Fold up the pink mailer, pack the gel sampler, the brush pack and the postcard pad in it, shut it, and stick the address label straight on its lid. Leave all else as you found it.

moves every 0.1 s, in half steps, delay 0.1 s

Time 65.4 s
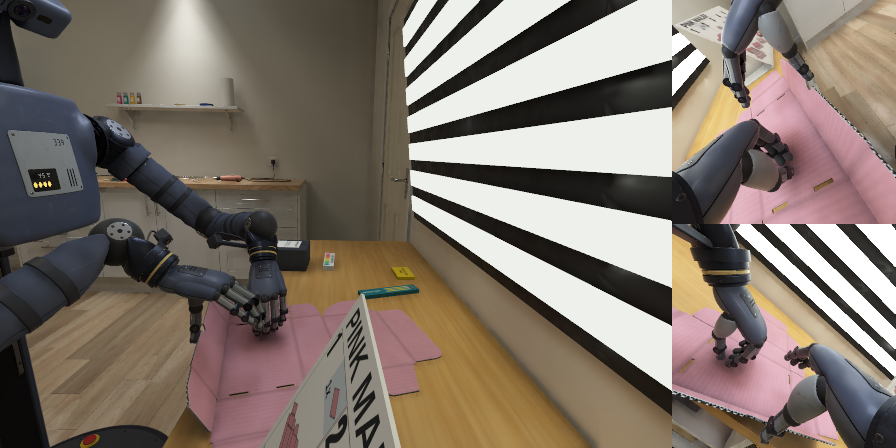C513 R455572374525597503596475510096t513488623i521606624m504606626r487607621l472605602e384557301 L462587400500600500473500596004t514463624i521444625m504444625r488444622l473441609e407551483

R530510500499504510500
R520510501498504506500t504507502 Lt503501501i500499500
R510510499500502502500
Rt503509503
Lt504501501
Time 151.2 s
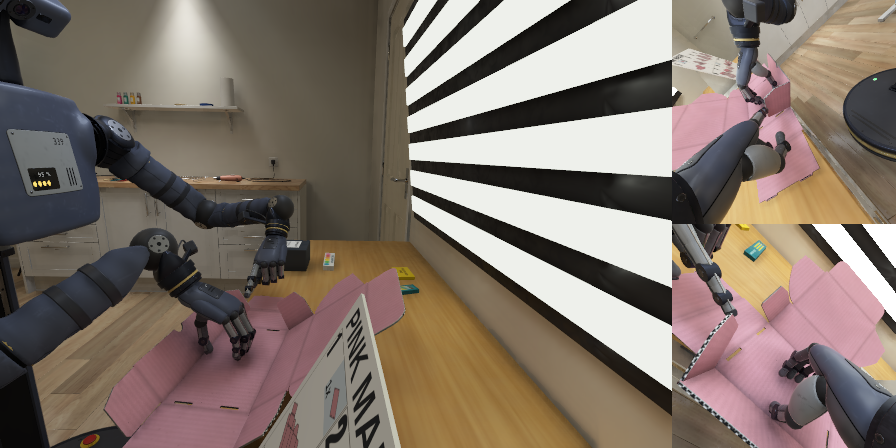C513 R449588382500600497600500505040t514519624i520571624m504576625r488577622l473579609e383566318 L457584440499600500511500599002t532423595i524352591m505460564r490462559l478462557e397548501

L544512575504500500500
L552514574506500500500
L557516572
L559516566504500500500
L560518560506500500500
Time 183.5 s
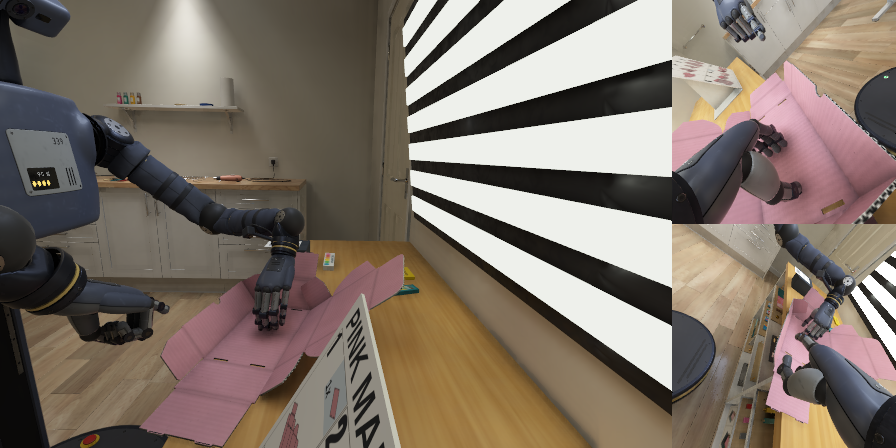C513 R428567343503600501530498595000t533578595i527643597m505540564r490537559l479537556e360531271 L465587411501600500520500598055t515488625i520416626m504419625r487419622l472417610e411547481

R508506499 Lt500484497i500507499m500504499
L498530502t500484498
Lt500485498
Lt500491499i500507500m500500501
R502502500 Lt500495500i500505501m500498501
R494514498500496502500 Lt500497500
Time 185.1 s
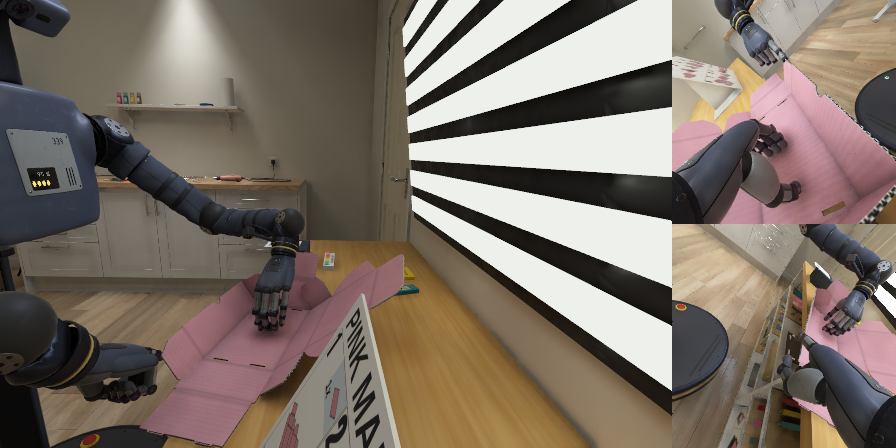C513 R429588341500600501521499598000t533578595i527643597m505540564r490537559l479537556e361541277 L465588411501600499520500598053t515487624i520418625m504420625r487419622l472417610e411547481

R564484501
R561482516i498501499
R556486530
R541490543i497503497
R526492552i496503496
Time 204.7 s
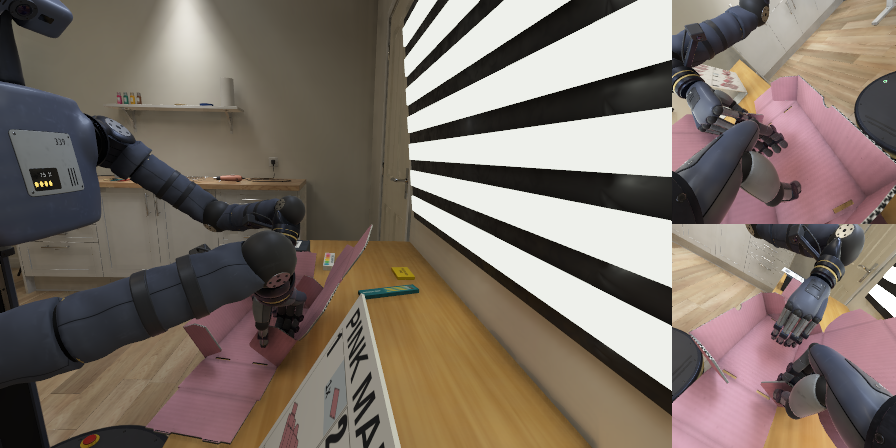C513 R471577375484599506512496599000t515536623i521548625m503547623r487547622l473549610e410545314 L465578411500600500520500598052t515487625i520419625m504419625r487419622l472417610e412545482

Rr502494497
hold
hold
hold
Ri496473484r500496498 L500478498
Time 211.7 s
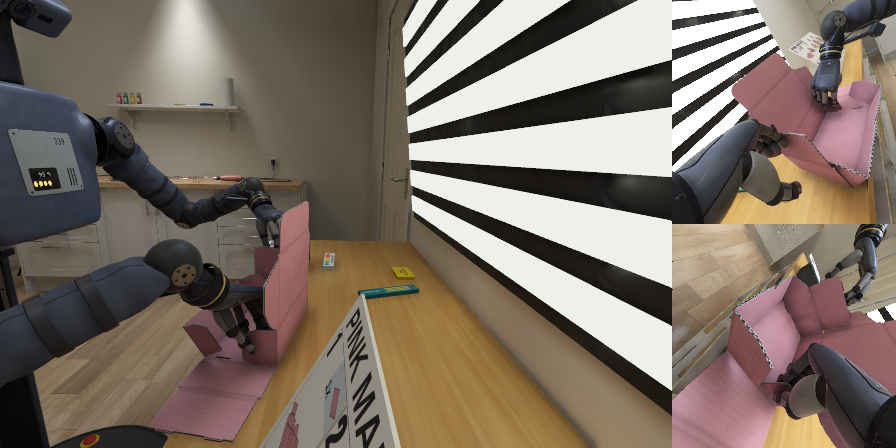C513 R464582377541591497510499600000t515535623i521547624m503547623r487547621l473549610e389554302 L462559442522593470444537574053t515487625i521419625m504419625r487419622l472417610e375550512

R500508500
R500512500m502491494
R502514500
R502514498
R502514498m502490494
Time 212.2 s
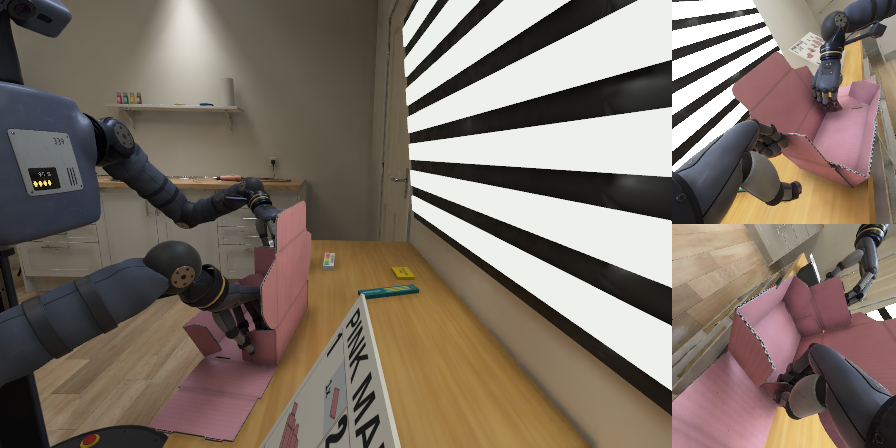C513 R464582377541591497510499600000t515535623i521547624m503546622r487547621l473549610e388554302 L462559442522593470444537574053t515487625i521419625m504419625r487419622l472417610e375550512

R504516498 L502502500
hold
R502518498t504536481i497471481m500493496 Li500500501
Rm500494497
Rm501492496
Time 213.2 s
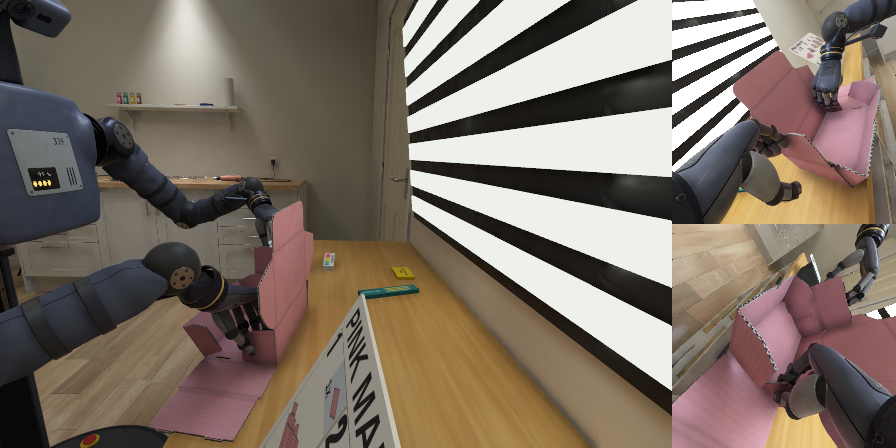C513 R464583377542591497510499600000t515535623i521547624m507546622r488547621l473549610e388555302 L462559442522593470444537574053t515487625i521419626m504419625r487419622l472417610e375550512

R504518498 L490504497500492500500t500513500i500486499m500487500r500487500l500488497
Rm500493496r500499499 L480506495500486500500t500521499i500476498m500479500r500483499l500483494
Rt506538479i497478488r501495497 L473508492502482500500t500520498i500473495m500479500r500482500l500486493
R504518498498500502500 L471510488502482498500t500513498i500479494
L474512480500482498500i501488495r500493500l500494497
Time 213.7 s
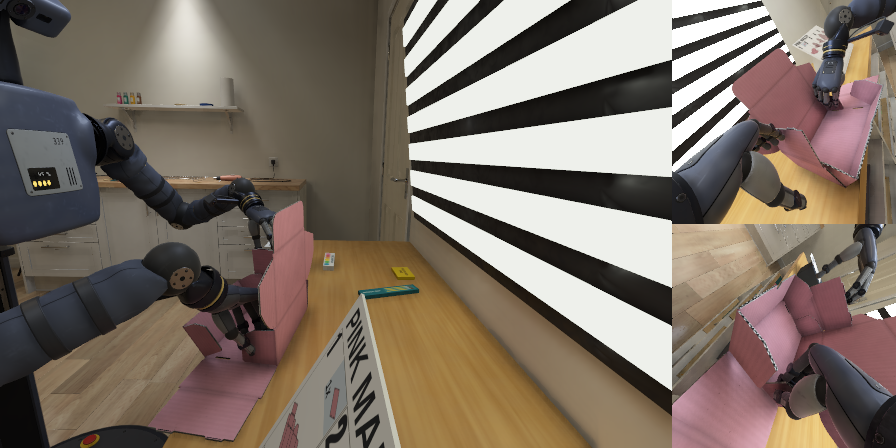C513 R464583377542591497510499599000t515536623i521548625m503547623r487546621l473549610e388555302 L457560441526593473436537568096t515508624i520395624m504397626r487399622l472400605e368553512

L476514472498484500500i501496499r500496500
L479516463498484500500i502503502
Rt505537480i497476487r501497498 L481518457500486498500i502506503
L483520457500488498500i503508503
L485522461500488500500i503509503
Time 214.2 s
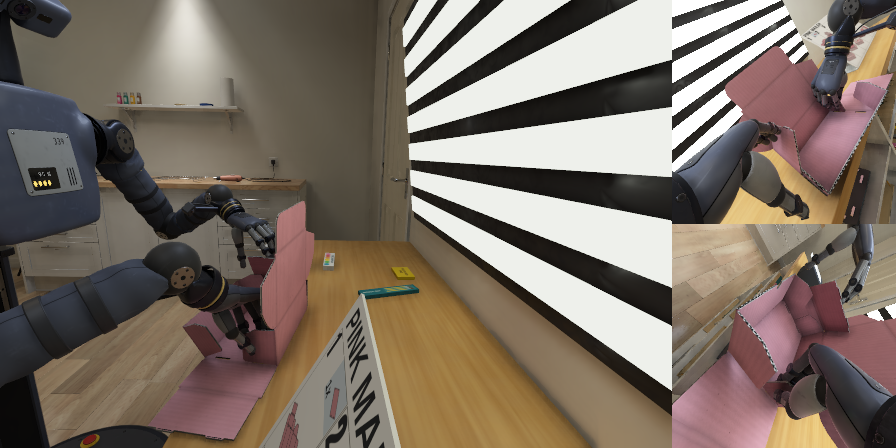C513 R464583377542591496510499600000t515536623i521548625m503547623r487546621l473549610e388555302 L451563434531592476428539557096t515512623i519389622m504394626r487393622l472396603e362560505

L489524465500490502500i503509503
L492526471502492502500i503509503
L496528476502494502500i502509503
L499526480i502508502
L501518488i501508502
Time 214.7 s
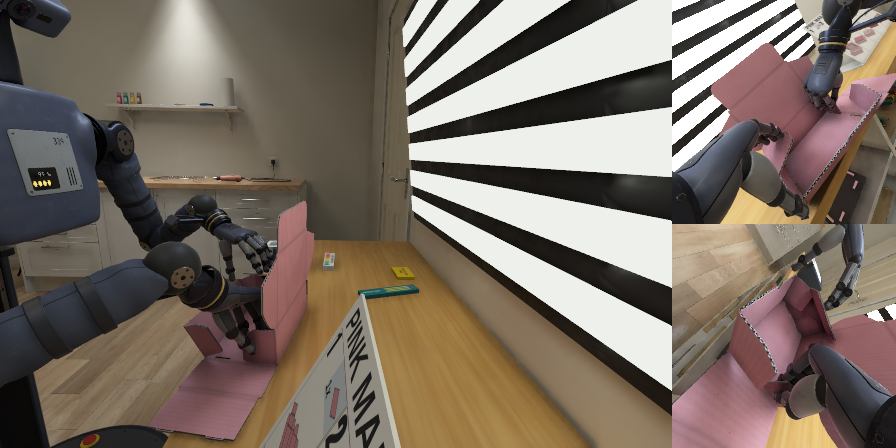C513 R464583377542591496510499600000t515536623i521548625m503547623r487546621l473549610e388555302 L448569426534592479423540550096t515512623i521398625m504394626r487393622l472396602e356567494

L502510496
Li501506501
hold
Li500506501
Rt505537480i497475486m502492495r501498499 Li500507502
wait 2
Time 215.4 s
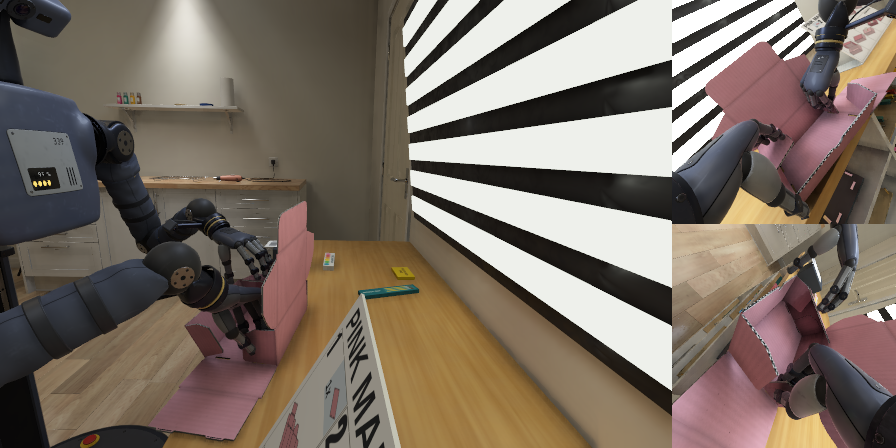C513 R464583377542591496510499600000t515536623i521548625m503547623r488546621l473549610e388555302 L447570425534592479423540550096t515512623i521402626m504394626r487393622l472396602e355567492

hold
Li500506501
Li500505501
hold
Li500504501
hold
Li500504501
Li500503500
Rt504537480r500499499
Li500502500
hold
L506502500i501504501
L512500499
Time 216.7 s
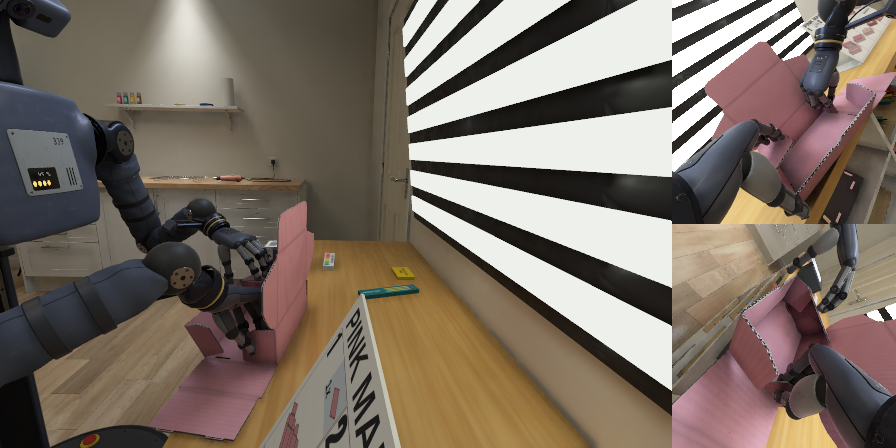C513 R464583377542591496510499599000t515536623i521548625m503547623r488547621l473549610e388555302 L447571425534592479423540550096t515512623i520401626m504394626r487393622l472396602e356567492

L516500497
L518500497i500503501
L522500498i499502501
Ri497474485m502491495r500499500 L524502498i499501500
R504520498 L524504496i499500500
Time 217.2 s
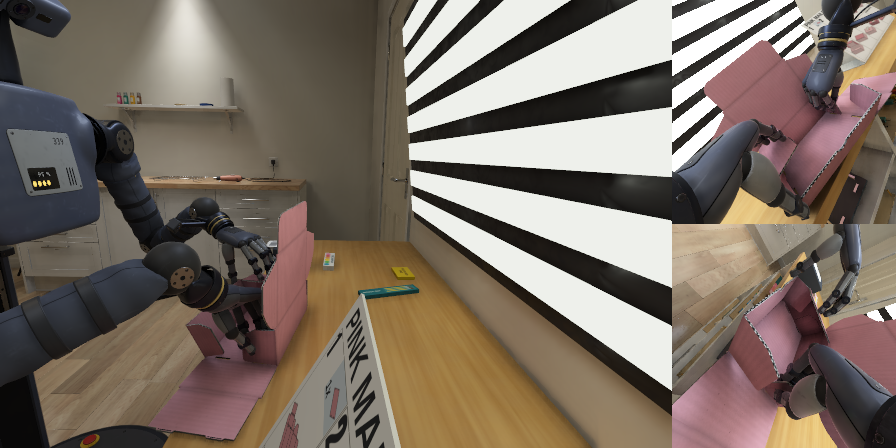C513 R464583377542591496510499599000t515536623i521548625m503547623r488547621l473549610e388555302 L450570424533592479423539550096t515512623i521405627m504394626r487393622l472396602e359568492

L524504496i500498499
Rm500493496 L524504496i500497499
Rt506537480i497477488r501495497 L524504496i500497499
L520506497i500499500
L518506497t499499500i500499500
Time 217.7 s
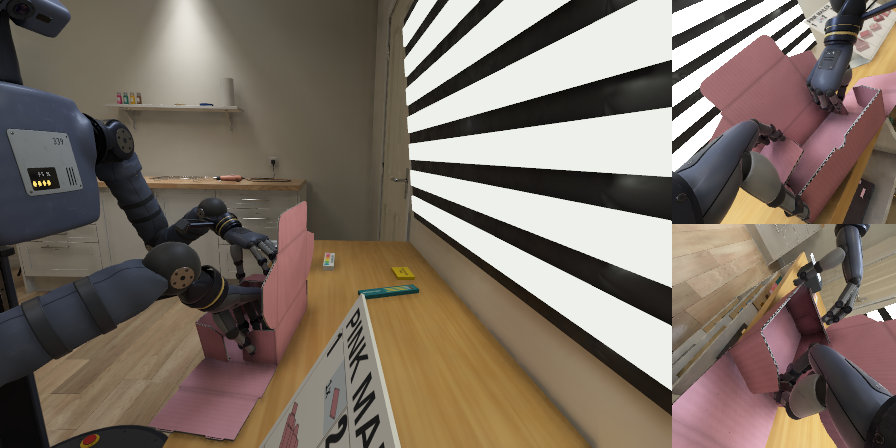C513 R464583377542591496510499599000t515536623i521548625m506547623r487547621l473549610e388555302 L456570423533592479423539550096t515513623i521403626m504394626r487393622l472396602e364568490

L514506499t499498500
hold
hold
hold
Lt499498500
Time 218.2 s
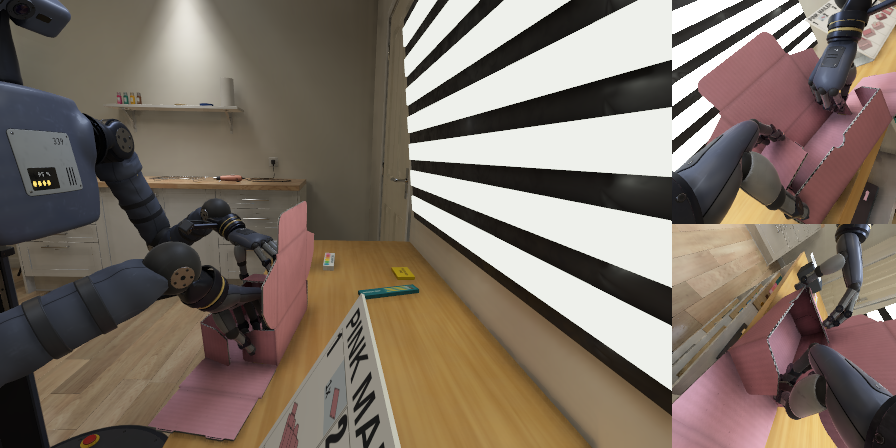C513 R464583377542591496510499599000t515536623i521548625m506547623r487546621l473549610e388555302 L458570423533592479423539550096t515512622i521402626m504394626r487393622l472396602e366568490

Lt499497500i500501500
hold
Lt500496501
Li500502501
Li500503501
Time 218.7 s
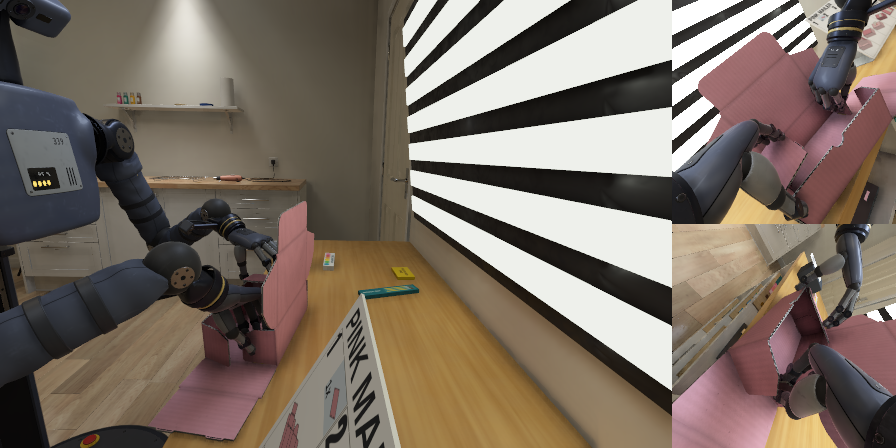C513 R464583377542591496510499599000t515536623i521548625m506547623r487546621l473549610e388555302 L458570423533592479423540550096t515510622i521402626m504394626r487393622l472396602e365568490

L506504498502498504500
L508508495505498510500i500501500
R502520496 L510510495507500512500
L512512495509500513500
L510514495509500515500
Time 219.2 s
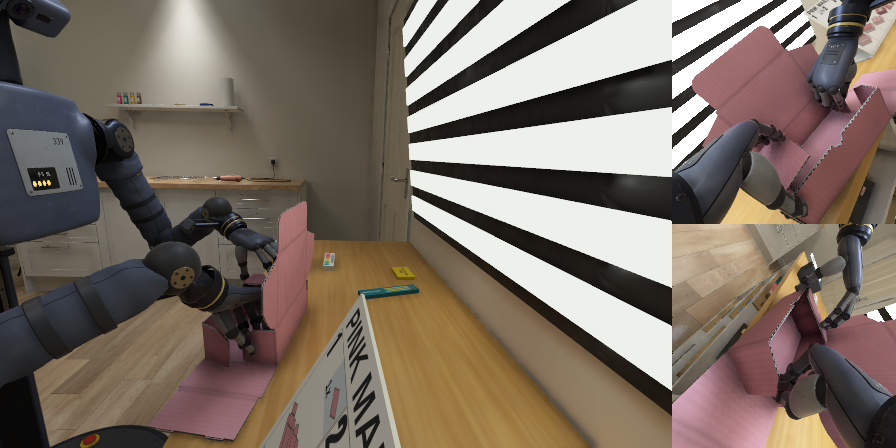C513 R464583377542591496510499599000t515536623i521548625m506547623r487546621l473549610e388555302 L458571423529594482421534551095t515509623i521404627m504394626r487393622l472396602e368568488

L510516493509500515500
L510516493509500517500i499499500
L508518493509500517500
L508518493511500517500
L508520493511500517500t501498500i500495499m500501500
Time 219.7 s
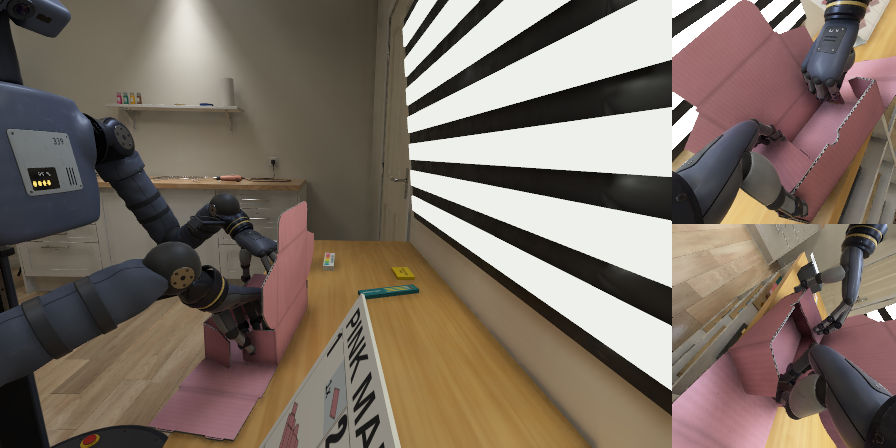C513 R464583377542591496510499600000t515536623i521548625m506547623r487546621l473549610e388555302 L459574422516598490417519553096t515509623i520403626m504393625r487393622l472396602e377567485

L508522495509500517500i501492498r500501500
L506522496509500517500r500502500
L506520496509500515500t500498501i501496499r500503500
L506518496509500515500t499501501i500503501m500501500r500508500l500504502
L506518498507500514500t499493502i500507502m500503500r500509501
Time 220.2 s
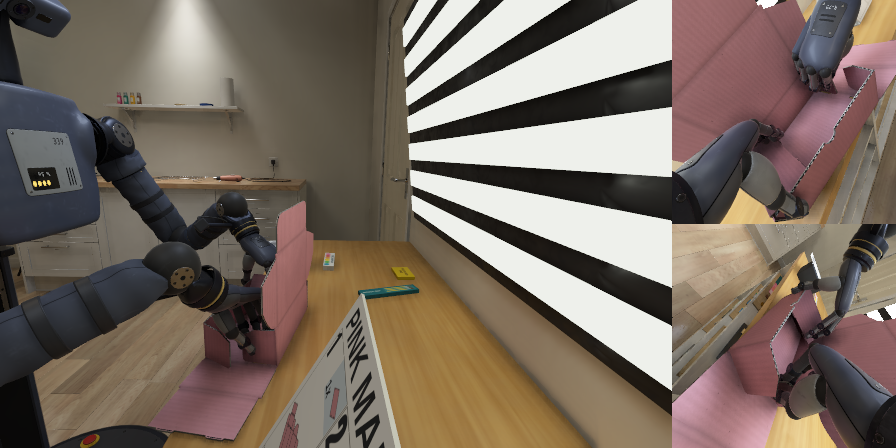C513 R464583377542591496510499600000t515536623i521548625m506547623r487546621l473549610e388555302 L459579421501600500416501554096t516511622i521395625m504394625r488392621l472396603e386565481

L506516500507500512500t500483503i499511503m500506501
L504514500505500510500t500480504l499500500
Lt500485504i500506501m500508500r499506501l499501500
Lt499492503i500504499r499509500l499504502
Lt500497501i500501498m500503499
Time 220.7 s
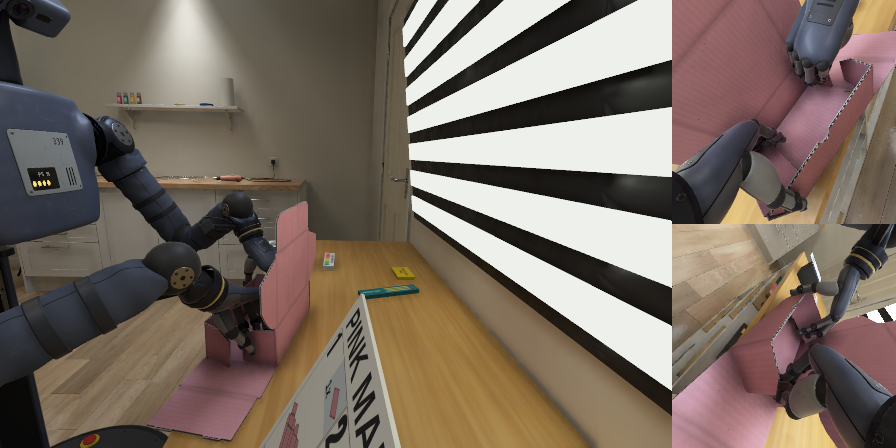C513 R464583377542591496510499600000t515536623i521548625m506547623r487546621l473549610e388555302 L459580421494600504416493554084t515503625i520407628m504401626r488399621l473402606e388564480

Lt500498501i500498498m500499500
Lt500498501
L506508502504498500500t500499500i500497500
L506510504508498499500t500497501m500499500
L506512506510498499500t501497501
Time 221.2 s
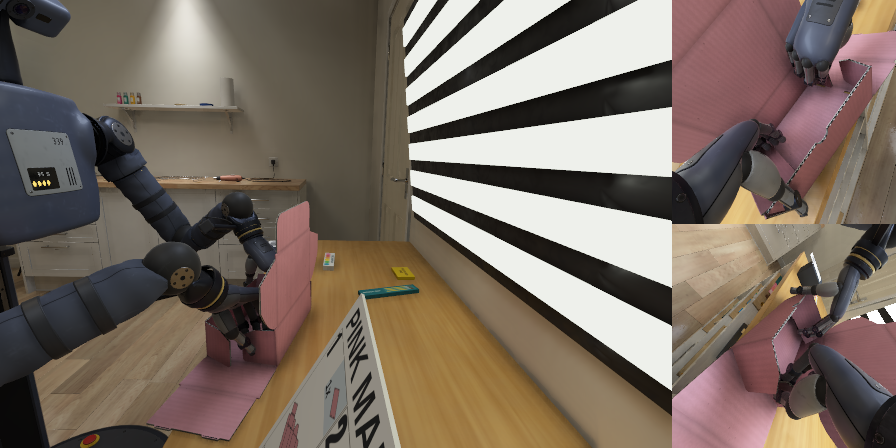C513 R464583377542591496510499599000t515536623i521548625m506547623r487546621l473549610e388555302 L459580421495600505416493554089t514509624i521407626m504403626r488406621l473405607e388564480

L507512508512500499500i500499500
L505512508514500499500t500497501
L505512510514498499500t499497501m500499500
L505512510512498499500
L505512510512498497500
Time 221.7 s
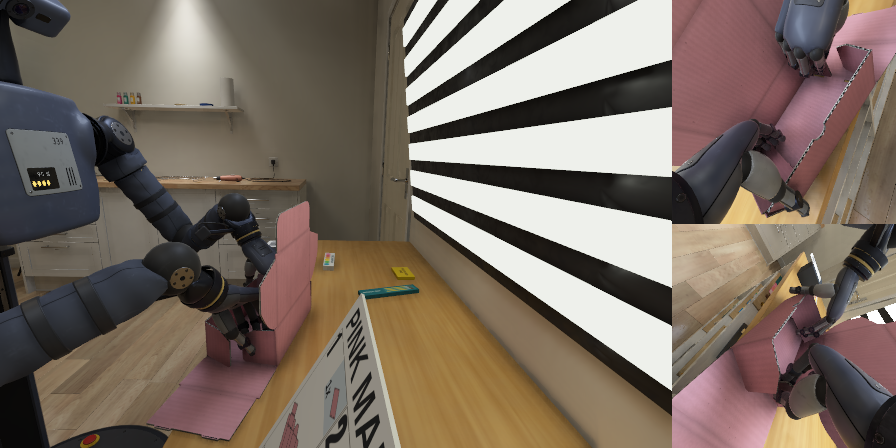C513 R464583377542591496510499599000t515536623i521548625m506547623r487546621l473549610e388555302 L459582422496599516416488553091t516510624i521405626m504402626r488406621l473405607e390563479

L505514512510498497500t499497501
L505512512508498499500
L505510510506498502500
hold
L505510510
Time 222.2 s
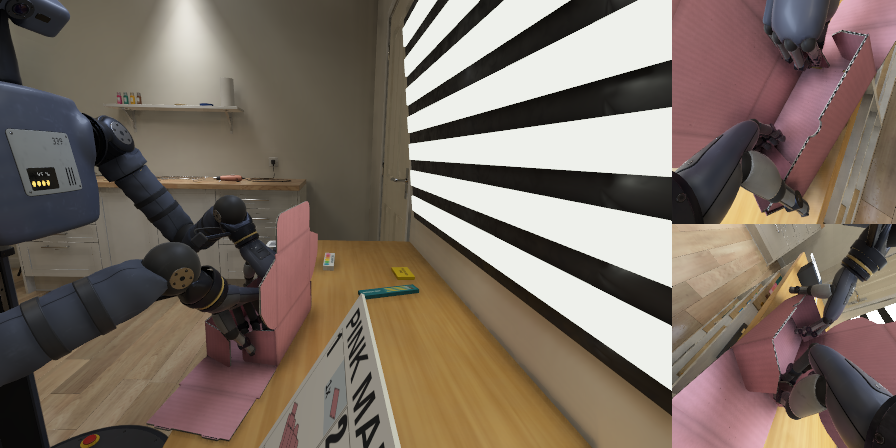C513 R464583377542591497510499600000t515536623i521548625m506547623r487546621l473549610e388555302 L459582423499597524416486553091t516509624i521405626m504402626r489405621l474404607e391563479

hold
L503510510500498502500
L495512514494502500500
L487514521488508499500
L490512525490514501500t499499500r499504501
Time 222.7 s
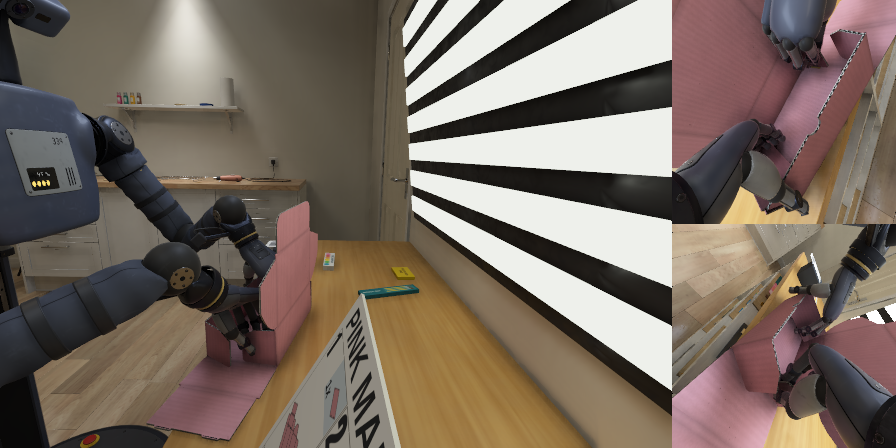C513 R464583377542591497510499600000t515536623i521548625m506547623r487546621l473549610e388555302 L458583424500597522417488554090t516508624i521405626m504402626r488404621l474404606e389563481

L496510524492518503500t500503499i500490499m500493500r499489501l498493496
L502508522492520503500t500505499i500492499m500492500r499488501
L504502498500498500500i500492499r499488500l497493496
Lr499494499l496494497
Lr499499499l496496498
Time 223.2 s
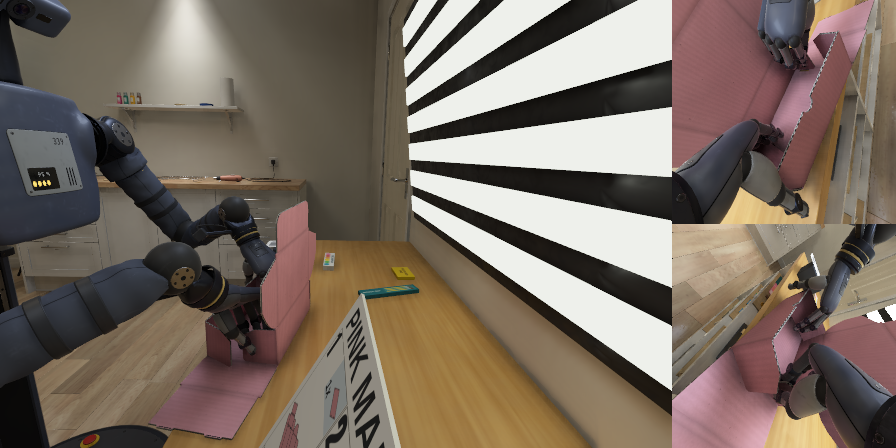C513 R464583377542591496510499600000t515536623i521548625m506547623r487546621l473549610e388555302 L457584427503599516424492565096t515511623i521396625m504394626r488392622l475399604e385563487

Lr500501500l497496497
Lr500502500
Lt499500500r500503501l498499499
Ll498499500
L502500504498506502500r499503501l500502502
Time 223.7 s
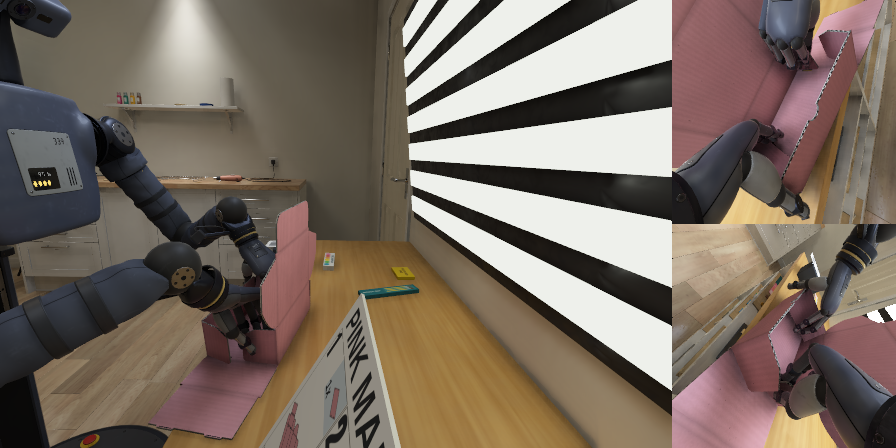C513 R464583377542591497510499600000t515536623i521548625m506548623r487546621l473549610e388555302 L457583426503599517423492563096t516512623i521397625m504394626r488391621l471393600e386563486

L503500510496514502500t499499500l502503502
L503502514496520502500r499503500
L503502512494522502500
L505502512492522503500
L505502512492524501500t500499500r500502501
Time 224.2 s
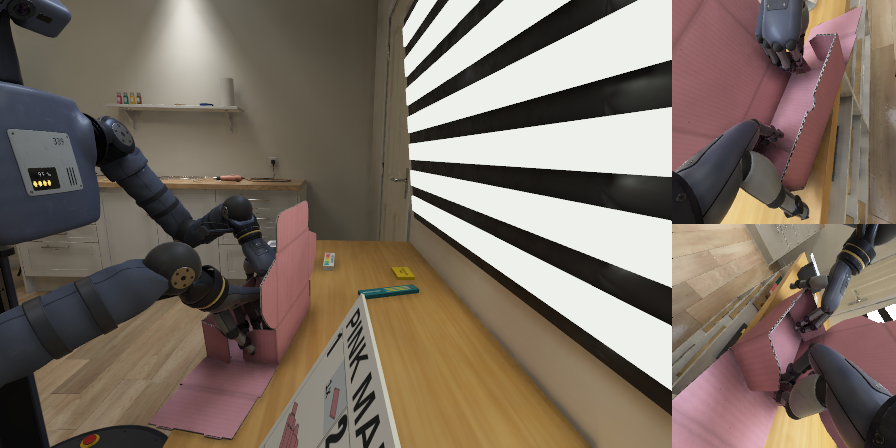C513 R464583377542591497510499600000t515536623i521548625m506548623r487546621l473549610e388555302 L457583428504599514432493573096t515512623i521397625m504394626r487393621l472396602e386561490

L505502514494528502500
L507500514494528504500t501500500
L511500513494528504500t500501500
L513502511494530504500
L515502511496532504500
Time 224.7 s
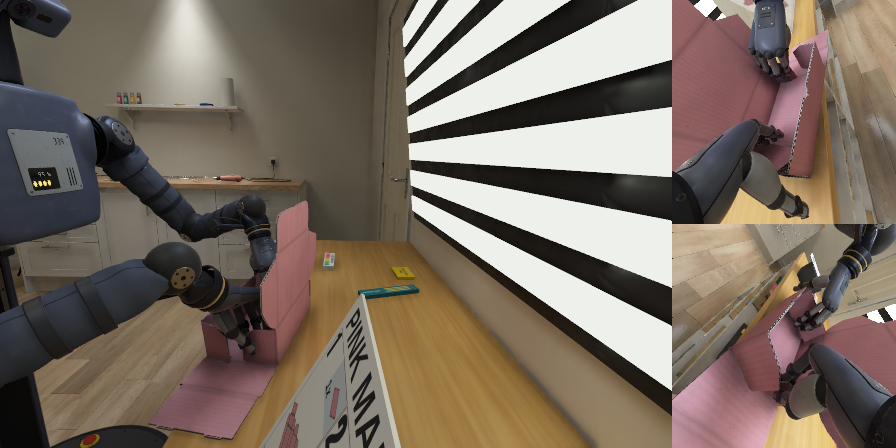C513 R464583377542591497510499600000t515536623i521548625m506548623r487546621l473549610e388555302 L458583431504600507452496588096t515512623i521397625m504394626r487394622l472396602e387557496

L517502511496532506500r501501500
L519502511496530506500
L519502511496530504500
L519502509496530504500
L519502507498528504500r499500500
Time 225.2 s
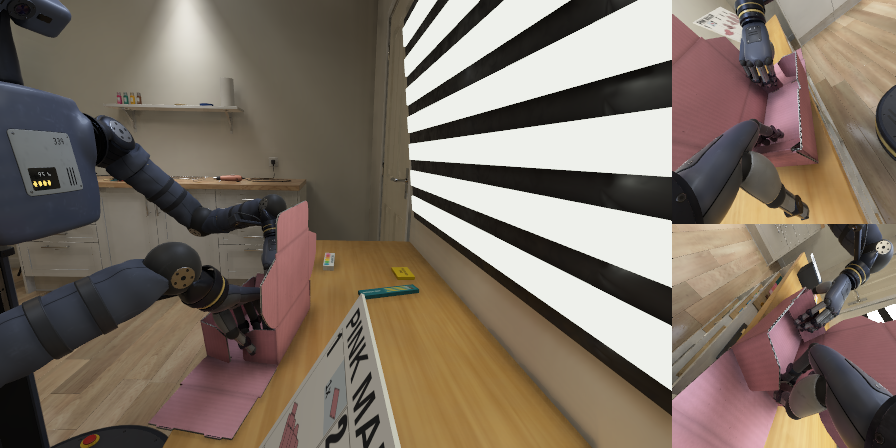C513 R464583377542591497510499600000t515536623i521548625m506548623r487546621l473549610e388555302 L462583434501600502480498598096t515512623i521397625m504394626r488395622l472396602e395552496

L518502505500528502500
L518502505500528500500r499499500
L520502505498526502500
L518502505498522502500
L518502505500520500500
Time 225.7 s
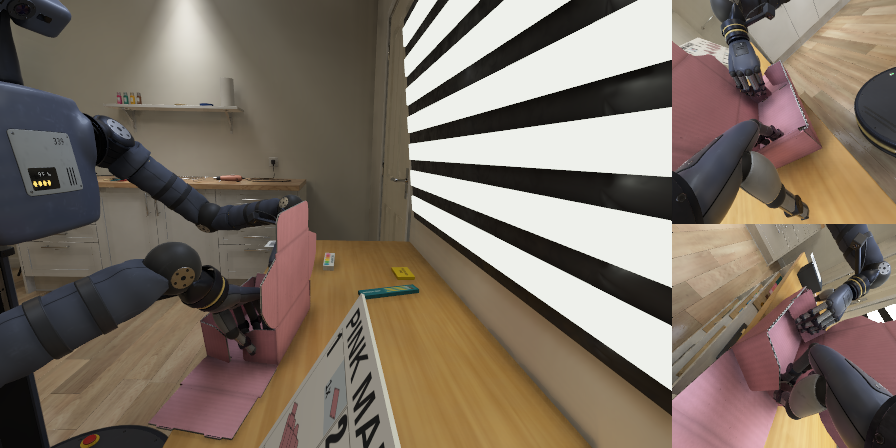C513 R464583377542591497510499600000t515536623i521548625m506548623r487546621l473549610e388555302 L467583436500600500507500600096t515512623i521396625m504393626r487394622l472396602e403548493

L516502503500518500500i500498499
L512502501500512502500
Lm500501500
hold
hold
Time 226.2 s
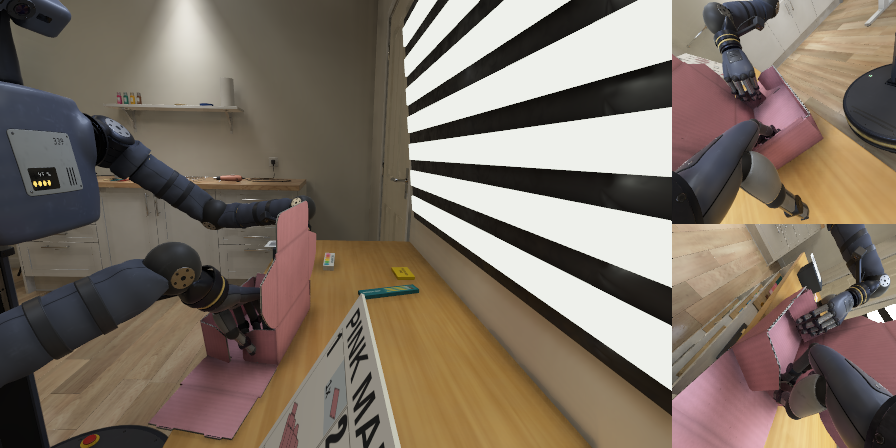C513 R464583377542591497510499600000t515536623i521548625m506548623r487547621l473549610e388555302 L469583436499600500520500598096t515512623i521395624m504393625r487393622l472396602e408545490

Li500498499
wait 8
Li500497499
hold
hold
Lt503487502i500502501m500499500r500507500l500507504
Lt504475503i500502501r500511502
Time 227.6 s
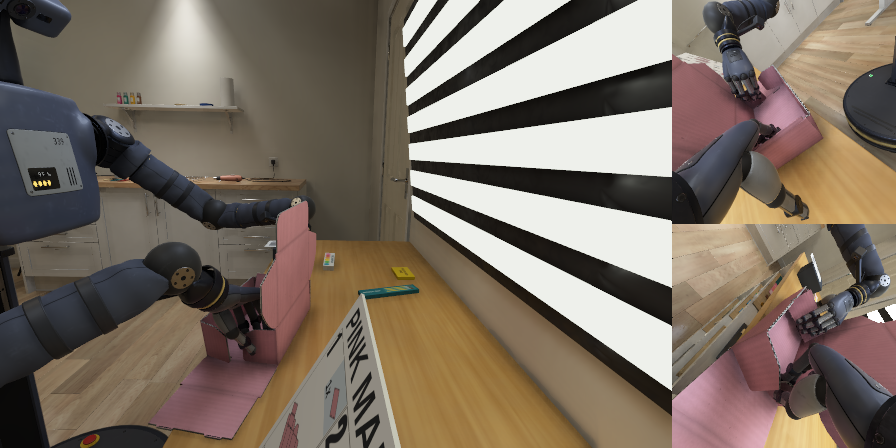C513 R464583377542591497510499600000t515536623i521548625m506548623r487546621l473549610e388555302 L469583436499600500519500598096t515512623i521393624m504393625r487393622l472396602e407546490

Lt505461502r500512501l500508504
Lt504466500m500513501
Lm500517501r500514501
Lm500515501r500518501
Lm500518500r500518501
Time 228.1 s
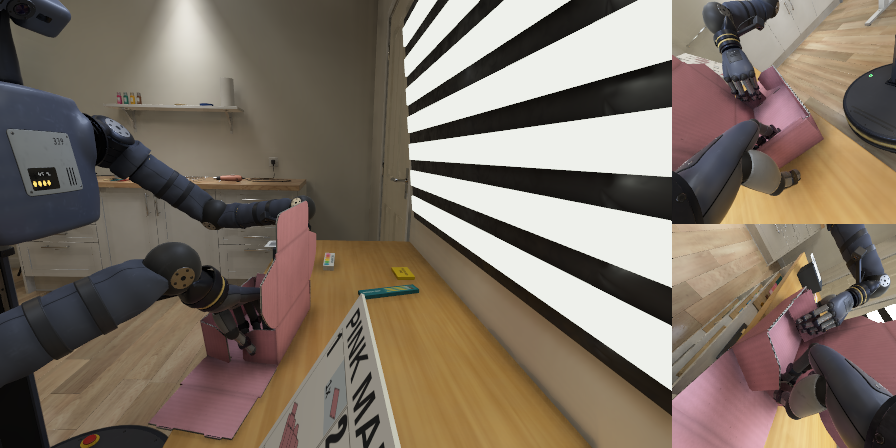C513 R464583377542591497510499600000t515536623i521548625m506548623r487547621l473549610e388555302 L469583436499600500520500598058t521470625i521395625m504400626r487402622l472405607e408546490

Lm500518499r501518500
Lm500518499r501516499
Lm500517498r502511499
Rr502493497l500498499 L503502508m500514497r502506498
Lm500509497r502500497
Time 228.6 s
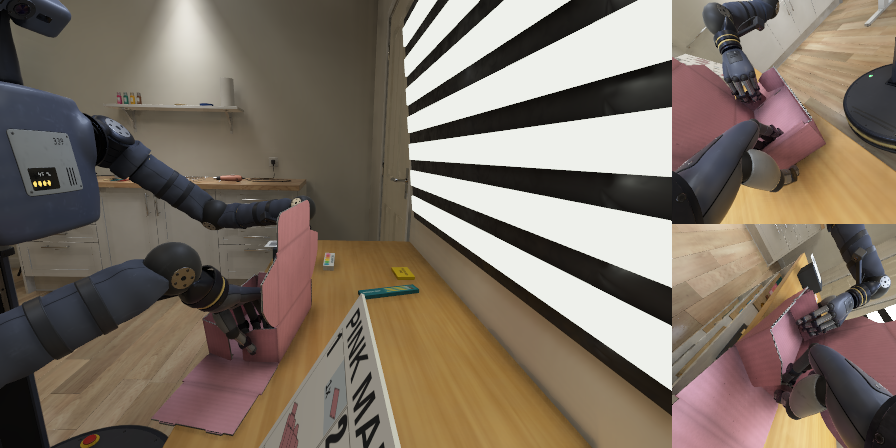C513 R464583377542591497509499600000t515536623i521547625m506548624r487549622l473550610e388555302 L469583435499600500520501598047t521467625i521395625m504414627r487416623l472405607e408546489

Lt494499500i500504501m500501499r500500499l500509502
L502502506t494498500i500505501r499500500l500511502
L502502500t495497500m501500500r499501501
L502502494t498497500i500500499m501500500r500501500l500506500
L501502492t500496500l500506500
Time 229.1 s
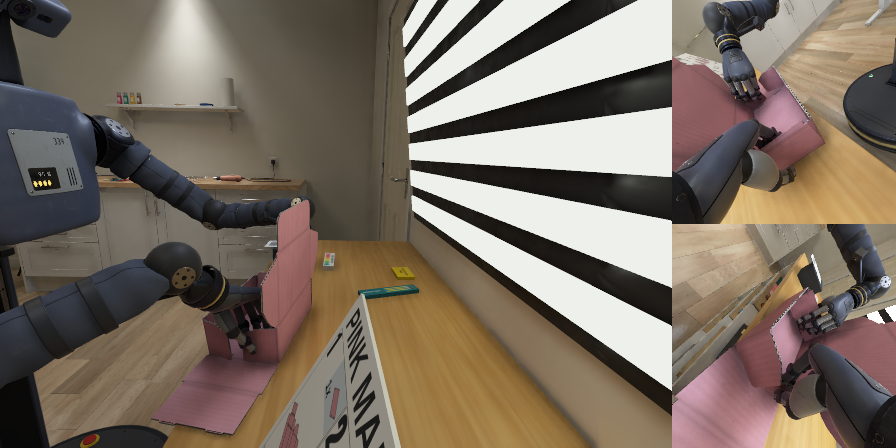C513 R464583378542591497509499600000t515536623i521547625m506548623r487548622l472549609e389555302 L469583436499600500520500598043t515465625i521404627m503411626r488413621l472415609e408546490

L499502492t500496499i500496498l500506500
L499502492t500496499l500506500
L502502494t500496500l500501500
Lt500498500i500491498
Rt507537480m499491495r502492496l501499499 Lt501495497i500496499m500502499r500495500l500485499
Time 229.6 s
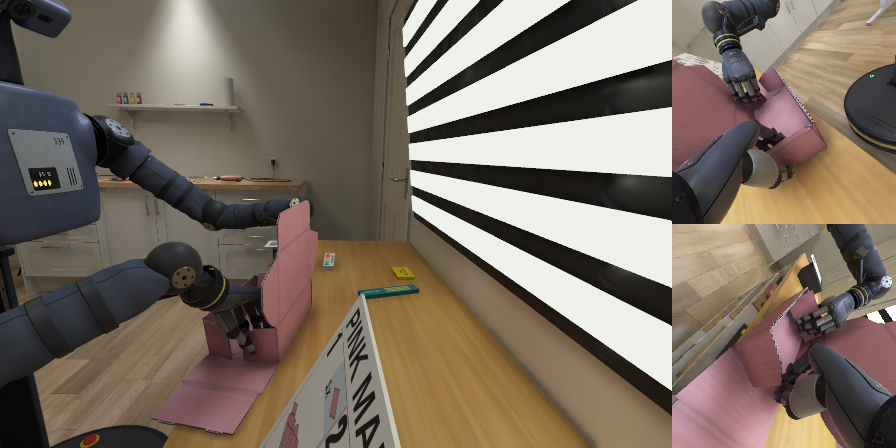C513 R464583378542591497509499600000t515536623i521547625m506548623r487548622l472549609e389555302 L469583434499600500519500598037t515461625i521405627m504411626r488414621l472422609e408546489

Lt502479489i500506501m500507499
Lt505466480i500518503m500512498
Lt505466479i500518502m500512498
L502500494t504473484i500512501m500514498r500502500
Lt503477486
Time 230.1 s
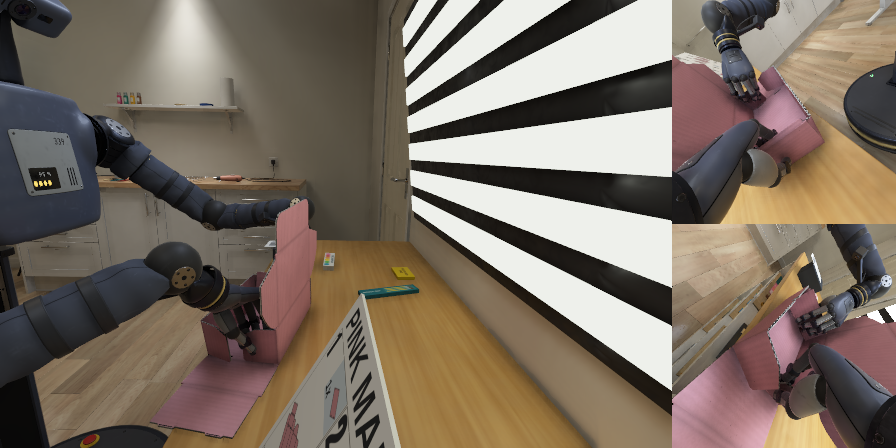C513 R464583377542591496510500600000t515536623i521547625m508547623r488546621l473548608e388554302 L469583435499600500519500598022t516450620i521412629m504414625r488409621l472408608e408546489

hold
Lr500498500
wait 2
R500508498500500502500t503520492i498489495m498496498r501497499 Lt503478487r500502500
R498512496t501500500i500499500m500499500r500499500 Li499508500r500504500
R498512496t500498500i501501500m501501500r500502500l500502500 Lt503480488m500511498
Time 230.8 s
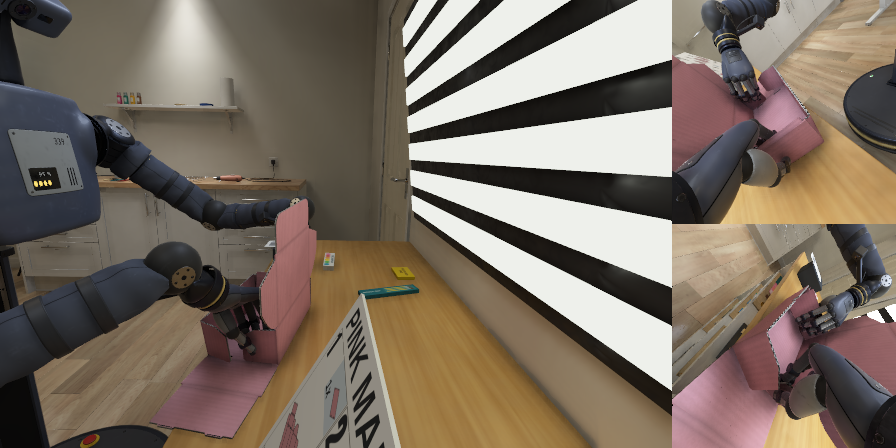C513 R464583377542591496510500600000t516536623i520548625m507547623r488546621l473548608e388554302 L469583434499600500519500598019t516449619i521415629m504416625r488409621l472408608e408546489

R496508496t500497500i502502500m502503500r500504500l500503500 Lt503481489m500511498r500498500
Rt500498500i501504501m501505500r500505500l499505500
Rt501495500i501514501m501509501r500513500l499511501 Li500507500
Rt501486500i501527500m501516502r499524502l499520501 Lt502482490r500503500
Rt500482500i501527499m498521502r500519501l499520501 Lt502483491m500511498r500505500
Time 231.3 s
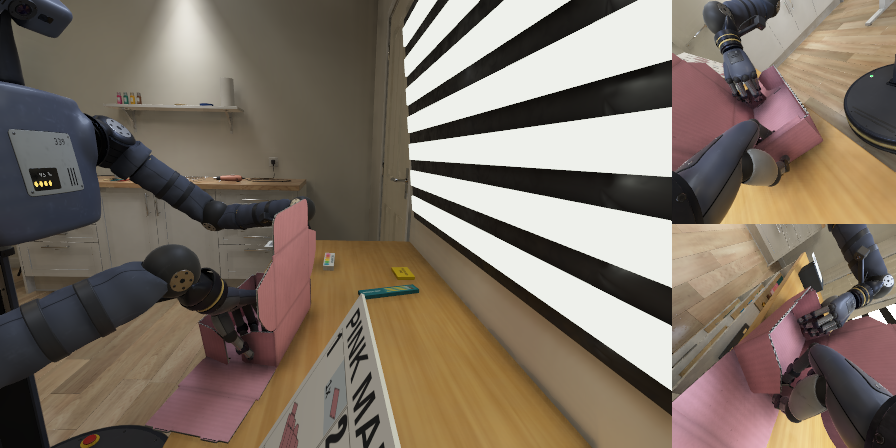C513 R464584377541591496510500600006t515530624i521550626m508552623r488552621l473553608e388555301 L469583433499600500520500598016t516448619i520416629m504417625r488409621l472408608e408546489

Rt500488501i500517500m498514501
Ri499507500m497509500r500507499l500510500 Lm500511497r500498500l500501500
R498498500t500500501m497504500
R496498500t500501500
Lt502484491r500501500
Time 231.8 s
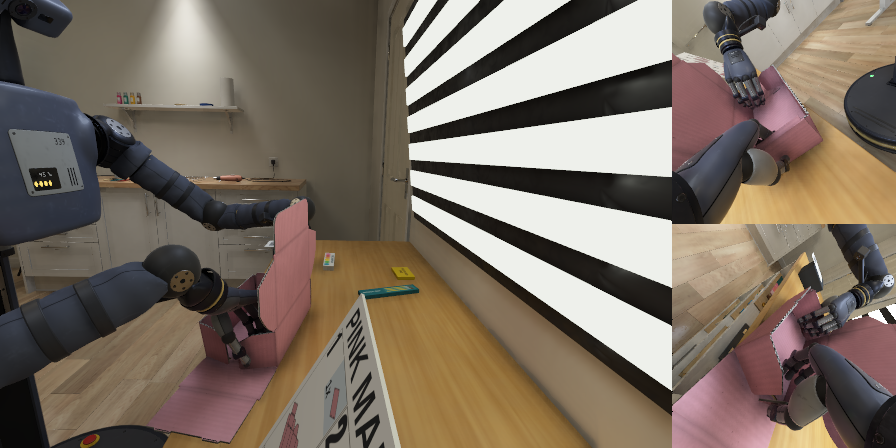C513 R463584377541591496510499600045t515514625i521575625m505574625r487575621l472577609e388555301 L469583433499600500520500598016t516448619i520416629m504418625r488411621l472409608e408546489

Lr500503500
hold
Lt502484492r500498500
R496490500
R486464501
